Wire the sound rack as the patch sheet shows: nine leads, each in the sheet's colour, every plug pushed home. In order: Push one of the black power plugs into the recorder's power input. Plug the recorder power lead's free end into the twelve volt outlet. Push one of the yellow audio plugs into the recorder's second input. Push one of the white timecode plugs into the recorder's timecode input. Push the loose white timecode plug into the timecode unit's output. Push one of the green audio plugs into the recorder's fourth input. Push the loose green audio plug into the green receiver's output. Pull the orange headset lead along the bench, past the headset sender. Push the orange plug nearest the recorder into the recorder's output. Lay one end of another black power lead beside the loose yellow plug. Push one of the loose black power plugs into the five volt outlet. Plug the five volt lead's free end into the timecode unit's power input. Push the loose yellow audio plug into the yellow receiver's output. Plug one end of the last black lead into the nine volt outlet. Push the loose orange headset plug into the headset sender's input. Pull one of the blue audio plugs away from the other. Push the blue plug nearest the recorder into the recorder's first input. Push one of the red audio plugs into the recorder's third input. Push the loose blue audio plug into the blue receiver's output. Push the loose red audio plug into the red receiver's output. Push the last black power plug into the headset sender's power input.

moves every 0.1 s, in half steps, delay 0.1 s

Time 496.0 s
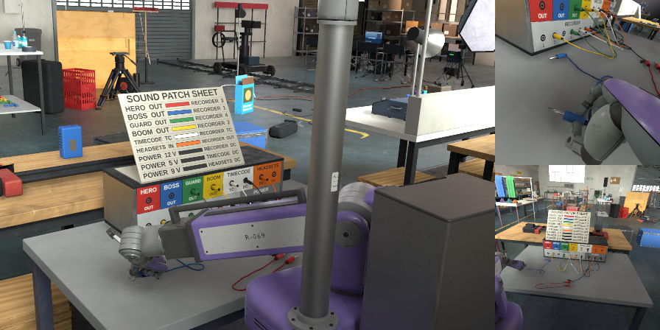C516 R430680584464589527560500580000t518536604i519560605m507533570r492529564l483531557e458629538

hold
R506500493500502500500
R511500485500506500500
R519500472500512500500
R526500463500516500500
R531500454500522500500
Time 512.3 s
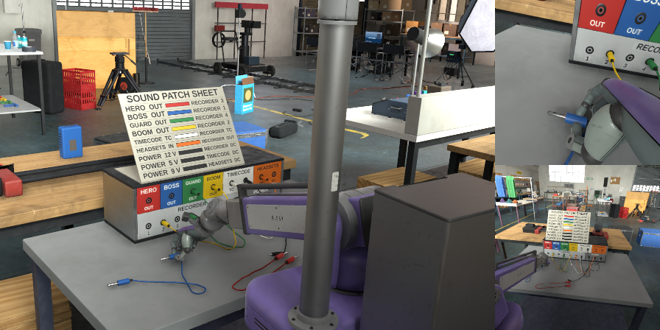C516 R449683621460589478462505592000t517535605i519558604m507532570r492529564l483531557e497631588

R496492506500530500500t501507495
R494492507502534499500i502492495
R491490510502536499500
R489490511500536500500t500507495
R489490511501536502500i501492496
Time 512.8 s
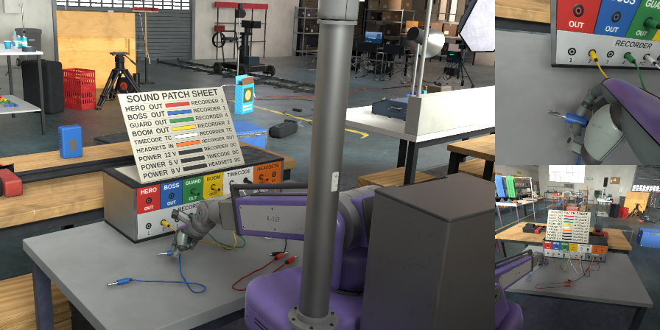C516 R447681624456589491489505599000t517535605i520558604m507532570r492529564l483531557e491629582

R491492510501534502500
R491492510500532500500
R493494509500528500500
R495494509502522499500
R496496506502516499500
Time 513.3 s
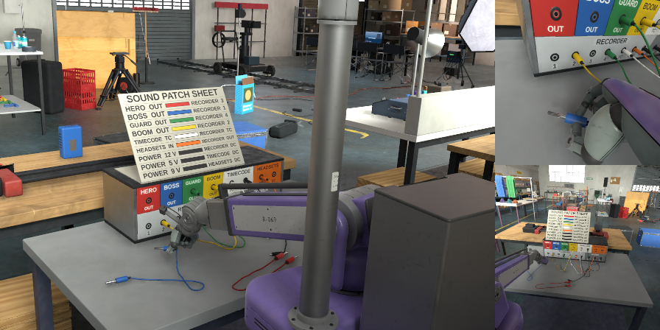C516 R445680627455589502515505599000t517535605i520558604m507532570r492529564l483531557e483628580

R497496503500510500500
R501496502500506500500
hold
R502498499
hold
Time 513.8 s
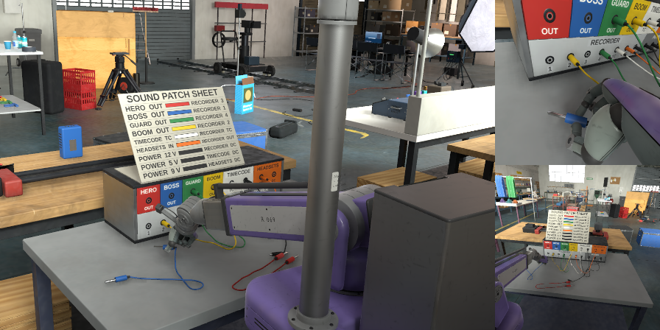C516 R444679627455589505520505598000t517535605i520558604m507532570r492529564l483531557e482628579

Rt499507495
R501498502500502500500
R500498504500504500500
R498498505498510501500
R495498509498514501500
R492494512500520500500
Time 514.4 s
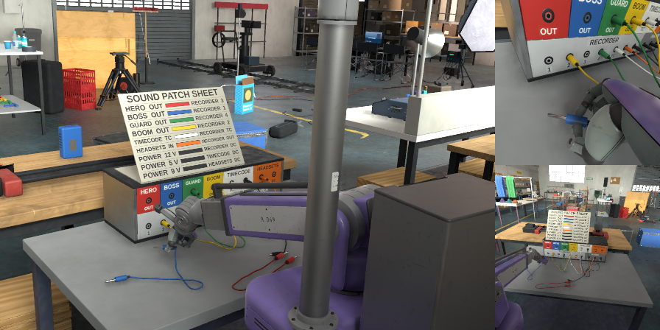C516 R444679628455589506525505597000t515535605i520558604m507532570r492529564l483531557e479628580

R492494517500524500500
R490494517501526502500
R493494518498528501500
R493494518498528501500
R493496518500528500500
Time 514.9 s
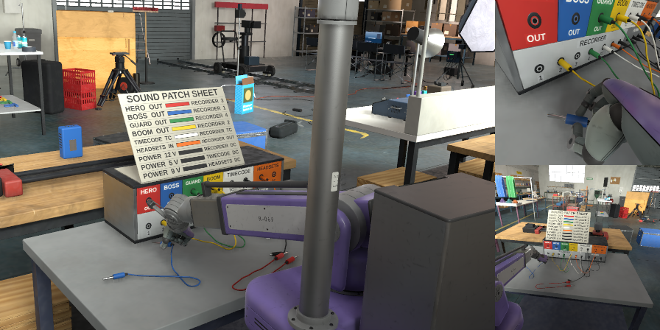C516 R441678633457589515545506589000t515535605i520558604m507532570r492529564l483531557e470627582

R493496518500526500500
R492494517500528500500
R490492517498528501500
R488492518498528501500
R488492518498526501500
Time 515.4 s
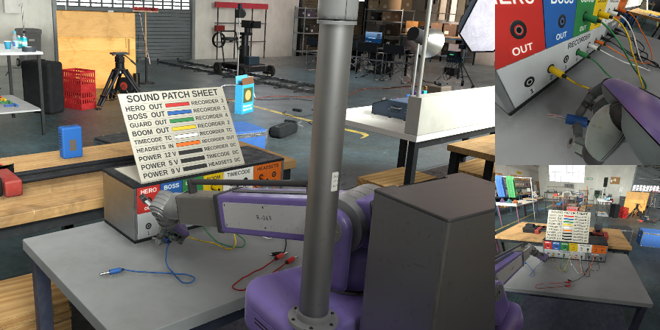C516 R439677638462589524565507576000t515535605i520558604m507532570r492529564l483531557e460626586

R490494517500528500500
R492494517500528500500
R494494516500526500500
R495494513498522501500
R493494509498518501500
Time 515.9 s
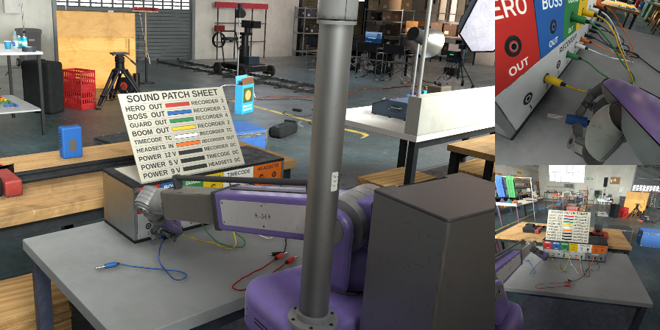C516 R437676642468589532581508559000t515535605i520558604m507532570r492529564l483531557e450625591

R492494512500514500500
R488494518
R485496522
R487498521
R491498515
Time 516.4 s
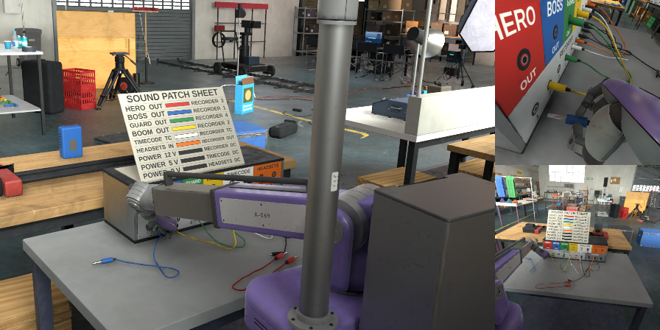C516 R433675647471589534585508552000t515535605i520558604m507532570r492529564l483531557e445625596

hold
hold
Rt501506496i500492495
hold
hold
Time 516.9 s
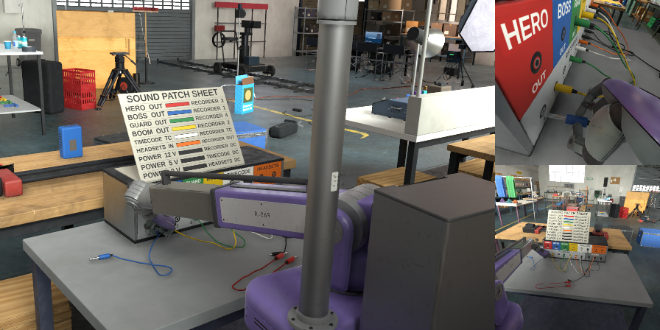C516 R432675648471589534585508552000t515535605i519558603m507532570r492529564l483531557e444625597

hold
hold
R501496502502502504500
R500496504
R498498505503504503500
R498498505503504503500
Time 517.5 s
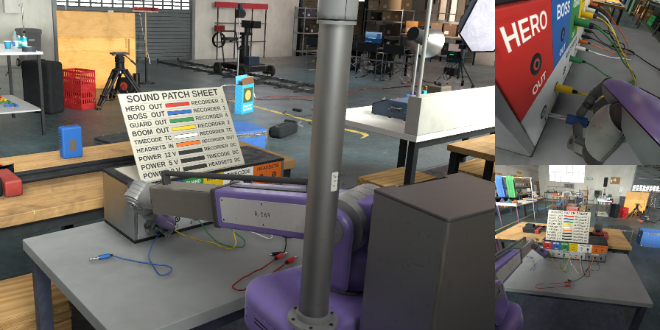C516 R432675649470589535585509551000t515535605i519558603m507532570r492529564l483531557e444625597

R497498503
R500498504
R500498504
R500498504
R500498504
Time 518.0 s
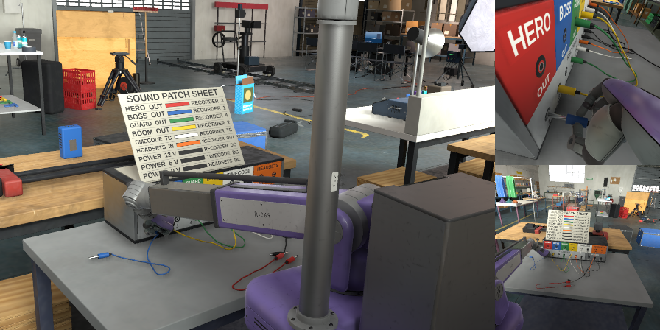C516 R431675650469588537586509550000t515535605i519558603m507532570r492529564l483531557e443626598

R500498504
R498498505
R496498506
R497498508
R495498509
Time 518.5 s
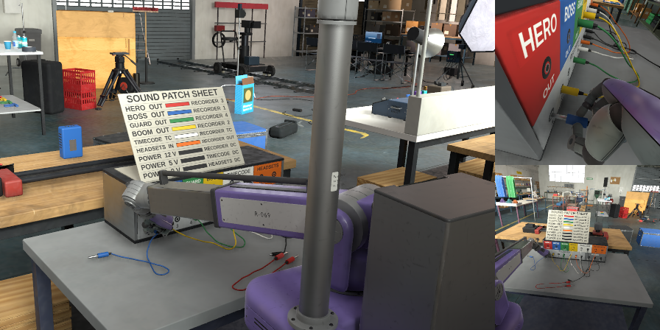C516 R430675651469588537586509550000t515535605i519558603m507532570r492529564l483531557e442626600

R495496509
R495496509
R504498498
hold
hold
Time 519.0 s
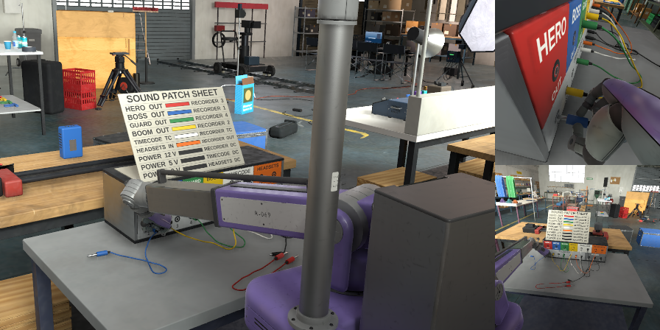C516 R429675652469588537586509550000t515535605i519558603m507532570r492529564l483531557e441626600

hold
hold
hold
Rt501510493i502489493m500500501l501500502
R501496502t502516489i503484489m500500502r499500500
R498496505t503519486i503482486m500500501r499500499
